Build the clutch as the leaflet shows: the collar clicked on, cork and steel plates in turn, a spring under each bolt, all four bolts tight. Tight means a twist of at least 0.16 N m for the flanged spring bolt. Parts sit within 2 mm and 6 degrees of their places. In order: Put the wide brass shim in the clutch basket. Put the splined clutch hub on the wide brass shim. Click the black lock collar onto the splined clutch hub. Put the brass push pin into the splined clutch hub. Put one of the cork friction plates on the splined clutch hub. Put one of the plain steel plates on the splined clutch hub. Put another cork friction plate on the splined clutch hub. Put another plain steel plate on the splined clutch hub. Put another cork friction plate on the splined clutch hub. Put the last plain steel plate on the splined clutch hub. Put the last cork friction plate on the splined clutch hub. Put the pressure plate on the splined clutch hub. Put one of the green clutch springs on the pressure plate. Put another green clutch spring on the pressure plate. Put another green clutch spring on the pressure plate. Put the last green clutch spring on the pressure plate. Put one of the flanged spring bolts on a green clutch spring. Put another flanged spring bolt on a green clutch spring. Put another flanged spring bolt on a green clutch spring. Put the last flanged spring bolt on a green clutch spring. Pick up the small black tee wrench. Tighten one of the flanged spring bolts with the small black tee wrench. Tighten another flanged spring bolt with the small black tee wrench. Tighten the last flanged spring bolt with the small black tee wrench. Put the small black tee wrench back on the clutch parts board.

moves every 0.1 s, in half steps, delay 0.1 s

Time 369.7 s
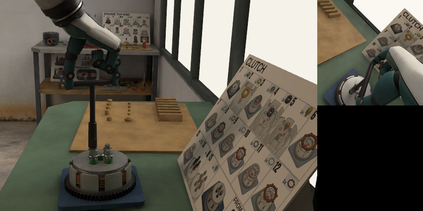C516 R467537424491598516586500551052t514501624i515590626m507545562r490543556l478541551e376518406

R496504499
R496500502500500497500
hold
R498498503500500500500
R499496502
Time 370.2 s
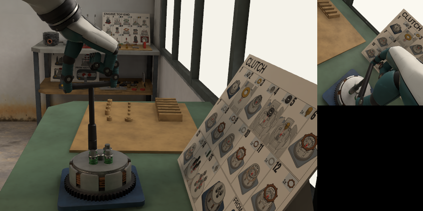C516 R466538423493598517586497551052t515501624i515590626m507545562r490543556l478541551e375518405

hold
hold
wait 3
R498498503t500510500i500490500
R498498503498500499500t500501500i500499500
R496498505491500495500t500498500i500502500
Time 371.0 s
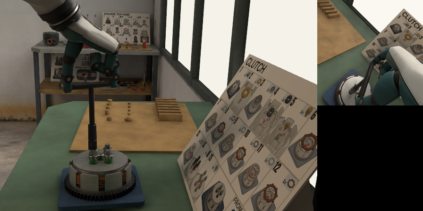C516 R467538423493598517586498551053t515500624i515591625m507545562r490543556l478541551e375518405

R495498506482496491500t500496500i500504500
R495498509467474481500t500492500i500509500m500499502r500499502l500499501
R493498509457446471500t500491499i500510499m500499507l501499504
R492498507465418470500t500495500m500498507r500498506l500499503
R493498502481406479500m500499507r500500504l501499505
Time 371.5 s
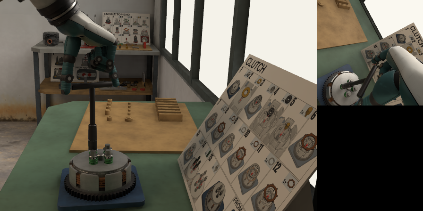C516 R466539424511599491564500577068t515490624i515602625m507544568r490541559l478540554e375521410

R497496498493434489500m500500505r500499503
Rm500501504r500500502l500500503
Rr500500502l500500502
R498494503500500500500r500500502
Rm500500501r500500502l501499502
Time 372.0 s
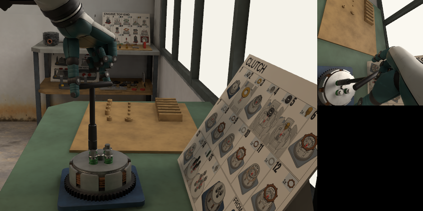C516 R466539423518598492539500592068t515491624i515603624m507544573r490541564l478540558e377518408

Rr500500502l501500501
R499496502500494500500t500513501i500485501r500499502l501500501
R497496500501486498500
R497496500500482497500t500512500i500487500
R497496500500486497500t500508499i500489500
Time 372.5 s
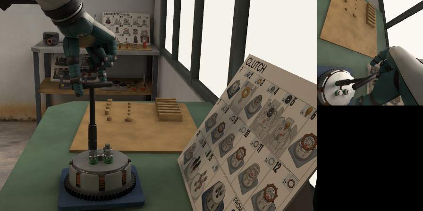C516 R466539423519598494531500595048t515503625i515588625m507544574r490540566l479539559e378517407

R498496503500496500500t500509499i500488500
R498496503500508503500t500512500i500489500
R498496503502536504500t500511500i500495500
R500496503505576509500t501505500i501495500
R500496503510606513500t502519497i503479496m500500498r500501498l500500498
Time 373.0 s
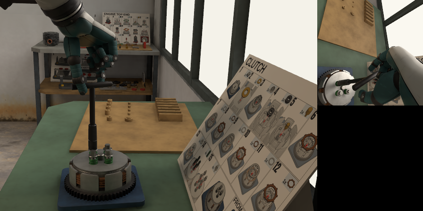C516 R466539423514599492553500585028t515517624i515576625m507544574r490540566l479539559e376519409

R503496502513618513500t500501500i500496500m499500500r500501500l500499500
R502496501515620510500t501513498i501489498m500500498r500500498l500500499
R502496501516620505500t501514497i501488497m500500497r500500497l500500497
R500496500516620502500t501510498i501490497l501500497
R498496499517622498500i500495499m500500497r500500497l501501497
